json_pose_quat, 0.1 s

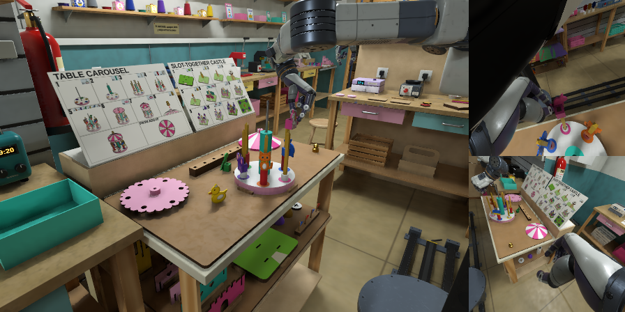R 652 -161 363, -33 20 -92, 51 86 1, 21, tips 15 22 124, 15 72 125, 6 43 74, -10 41 66, -21 39 59. L 354 416 246, -19 33 -92, 89 45 -3, 0, tips 15 -41 124, 16 -55 125, 6 -45 62, -10 -43 56, -22 -42 51. Base. Camera -256 1022 471, 78 -49 -39, -53 -85 0
{"right": {"position": [0.652, -0.161, 0.363], "rotation": [0.187, -0.256, -0.947, -0.057], "gripper": 0.021, "thumb": [0.015, 0.022, 0.124], "index": [0.015, 0.072, 0.125], "middle": [0.006, 0.043, 0.074], "ring": [-0.010, 0.041, 0.066], "little": [-0.021, 0.039, 0.059]}, "left": {"position": [0.354, 0.416, 0.246], "rotation": [0.172, -0.518, -0.833, -0.090], "gripper": 0.000, "thumb": [0.015, -0.041, 0.124], "index": [0.016, -0.055, 0.125], "middle": [0.006, -0.045, 0.062], "ring": [-0.010, -0.043, 0.056], "little": [-0.022, -0.042, 0.051]}, "base": [0.000, 0.000, 0.000]}

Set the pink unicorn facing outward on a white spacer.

{"right": {"thumb": [0.015, 0.021, 0.124], "middle": [0.006, 0.044, 0.074], "little": [-0.022, 0.039, 0.059]}, "left": {"position": [0.356, 0.417, 0.240], "rotation": [0.160, -0.517, -0.837, -0.076], "thumb": [0.018, -0.054, 0.119], "index": [0.018, -0.042, 0.120], "ring": [-0.010, -0.044, 0.055], "little": [-0.021, -0.041, 0.051]}}
